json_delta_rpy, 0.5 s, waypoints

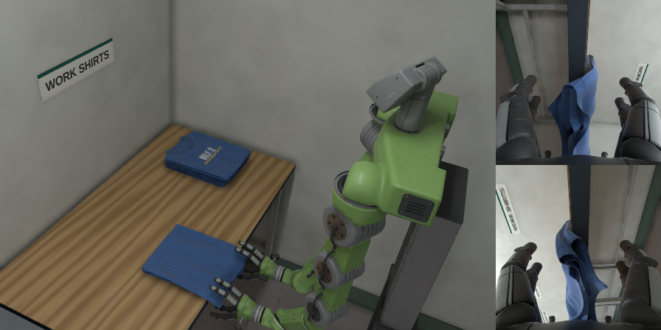R 463 -93 790, 100 0 -6, -6 0 -100, 126, tips 18 -71 147, 18 71 147, -18 71 147, -18 -71 147. L 464 109 790, 100 0 -7, 7 0 100, 126, tips 19 71 147, 18 -71 147, -18 -71 147, -18 71 147. Base. Camera 35 1124 2195, 27 -76 -59, -91 -40 9

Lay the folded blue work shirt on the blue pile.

{"right": {"position": {"x": 3.2, "y": -0.6, "z": 2.5}, "grip": 0.90, "thumb": {"thumb_x": 0.0, "thumb_y": 7.2, "thumb_z": 0.0}, "index": {"index_x": 0.0, "index_y": -7.8, "index_z": -0.1}, "middle": {"middle_x": 0.0, "middle_y": -8.3, "middle_z": 0.0}, "ring": {"ring_x": 0.0, "ring_y": 9.8, "ring_z": 0.0}}, "left": {"position": {"x": 2.4, "y": 0.1, "z": 2.0}, "rotation": {"roll": 0.0, "pitch": -0.5, "yaw": 0.0}, "grip": 0.90, "thumb": {"thumb_x": 0.0, "thumb_y": -6.6, "thumb_z": -0.1}, "index": {"index_x": 0.0, "index_y": 6.2, "index_z": -0.1}, "middle": {"middle_x": 0.0, "middle_y": 7.8, "middle_z": -0.1}, "ring": {"ring_x": 0.0, "ring_y": -7.8, "ring_z": -0.1}}, "base": {"forward": 0.1, "left": 0.0, "turn_left": 0.0}}
